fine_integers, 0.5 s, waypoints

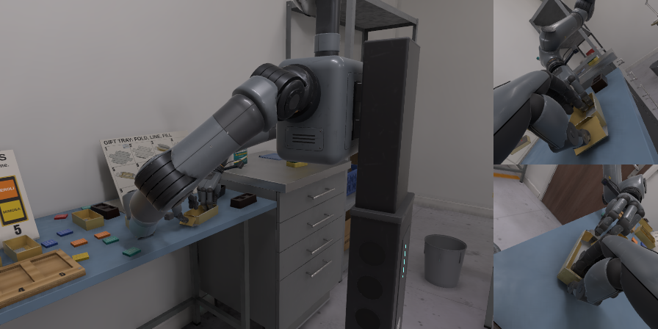R 487 -40 818, -1 3 -100, -14 99 3, 0, tips 16 41 123, 24 54 122, 6 53 125, -14 43 57. L 475 90 846, 6 -61 -79, -6 79 -61, 36, tips 17 -20 124, 26 -73 125, 6 -73 125, -13 -41 67. Base. Camera -266 852 1229, 54 -81 -21, -83 -55 -2
48680,-4016,81841,2224,-31303,-543,0,1624,4053,12278,2417,5404,12236,560,5345,12492,-1356,4295,5678,47471,9041,84633,-1135,29332,-10041,3626,1683,-2028,12370,2590,-7312,12509,560,-7295,12463,-1313,-4054,6659,0,0,0

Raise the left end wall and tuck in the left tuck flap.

48684,-4014,81820,2244,-31289,-545,0,1948,6170,11375,2329,3948,11518,560,4358,12001,-1339,4263,5706,47556,7893,85242,-1064,28610,-11652,3612,1689,-2050,12370,2553,-7323,12505,560,-7302,12460,-1317,-4071,6667,-1,1,-3
